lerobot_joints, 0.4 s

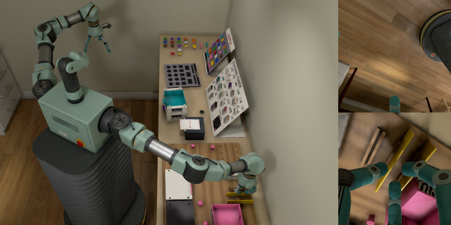R joints 98 99 -115 60 -109 89 -96, 207 -776 80, 0 0 -100, -86 -50 0, 22, tips 0 -19 146, 16 10 146, -16 10 146. L joints 110 44 -99 75 -119 122 -101, 561 328 309, 0 0 -100, 0 -100 0, 142, tips 0 82 147, 71 -41 147, -71 -41 147. Torso joints 359. Base. Camera -588 -769 1391, 60 31 -74, 48 -88 2
{"right_j1.pos": 98.3, "right_j2.pos": 98.8, "right_j3.pos": -114.8, "right_j4.pos": 60.1, "right_j5.pos": -108.6, "right_j6.pos": 89.0, "right_j7.pos": -95.9, "right_grip.pos": 15, "right_thumb_x.pos": 0.0, "right_thumb_y.pos": -18.9, "right_thumb_z.pos": 146.3, "right_index_x.pos": 16.2, "right_index_y.pos": 9.5, "right_index_z.pos": 146.3, "right_middle_x.pos": -16.1, "right_middle_y.pos": 9.7, "right_middle_z.pos": 146.1, "left_j1.pos": 110.3, "left_j2.pos": 43.7, "left_j3.pos": -98.8, "left_j4.pos": 75.4, "left_j5.pos": -119.5, "left_j6.pos": 122.4, "left_j7.pos": -100.7, "left_grip.pos": 100, "left_thumb_x.pos": 0.0, "left_thumb_y.pos": 82.0, "left_thumb_z.pos": 146.6, "left_index_x.pos": 71.1, "left_index_y.pos": -41.0, "left_index_z.pos": 146.5, "left_middle_x.pos": -71.1, "left_middle_y.pos": -41.0, "left_middle_z.pos": 146.5, "t1.pos": 359.1, "forward.pos": 0.0, "left.pos": 0.0, "turn_left.pos": 0.0}

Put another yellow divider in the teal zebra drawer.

{"right_j1.pos": 97.4, "right_j2.pos": 96.6, "right_j3.pos": -122.9, "right_j4.pos": 57.8, "right_j5.pos": -99.2, "right_j6.pos": 80.6, "right_j7.pos": -95.0, "right_grip.pos": 16, "right_thumb_x.pos": 0.0, "right_thumb_y.pos": -19.5, "right_thumb_z.pos": 146.1, "right_index_x.pos": 16.3, "right_index_y.pos": 9.8, "right_index_z.pos": 146.4, "right_middle_x.pos": -16.3, "right_middle_y.pos": 10.0, "right_middle_z.pos": 146.2, "left_j1.pos": 110.3, "left_j2.pos": 43.7, "left_j3.pos": -98.8, "left_j4.pos": 75.4, "left_j5.pos": -119.5, "left_j6.pos": 122.4, "left_j7.pos": -100.7, "left_grip.pos": 100, "left_thumb_x.pos": 0.0, "left_thumb_y.pos": 82.0, "left_thumb_z.pos": 146.6, "left_index_x.pos": 71.1, "left_index_y.pos": -41.0, "left_index_z.pos": 146.5, "left_middle_x.pos": -71.1, "left_middle_y.pos": -41.1, "left_middle_z.pos": 146.5, "t1.pos": 359.0, "forward.pos": 0.1, "left.pos": 0.1, "turn_left.pos": 0.0}
